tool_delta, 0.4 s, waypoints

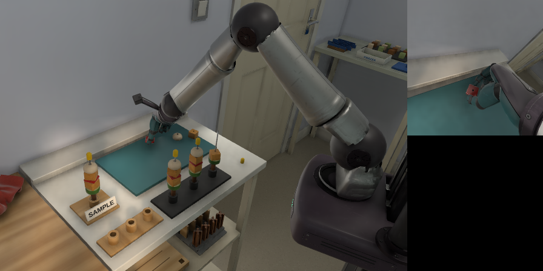R -122 663 976, -31 95 -1, -3 0 100, 16, tips 15 24 124, 15 67 125, 7 43 71, -10 40 64, -21 40 57. Camera 710, 5 55 83, 100 -9 0

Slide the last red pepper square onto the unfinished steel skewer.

R466476425502500494497t501502499i500499500m500500500r500500500l500500500
